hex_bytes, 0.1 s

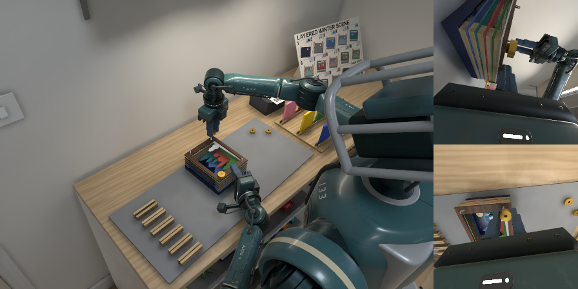R 9 770 879, 0 100 0, 60 0 80, 23. L 81 800 728, -28 5 96, -1 -100 5, 0. Base. Camera 1694, 2 69 72, 100 -3 0

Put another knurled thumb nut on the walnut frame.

80B7F7821800800800FFF800800800800800800FEC800800800
